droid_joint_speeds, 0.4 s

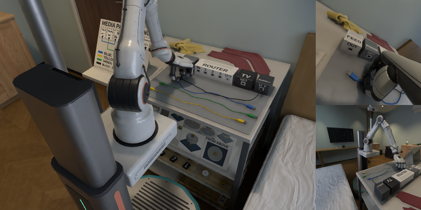R joints -22 33 121 -108 30 130, 611 136 3, 4 -1 -100, 93 -36 4, 0, tips 24 49 154, 26 81 156, 9 61 96, -14 57 86, -30 57 78. Torso joints 545. Base. Camera -373 -469 797, 59 48 -65, 58 -81 -8

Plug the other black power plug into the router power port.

[0.00, -0.03, 0.00, 0.04, 0.00, -0.04, 1.00, 0.000, 0.000, 0.000, 0.003, -0.001, 0.000, 0.000, 0.004, -0.007, 0.000, 0.002, -0.007, -0.002, 0.003, -0.006, 0.000, 0.000, 0.000, 0.000]
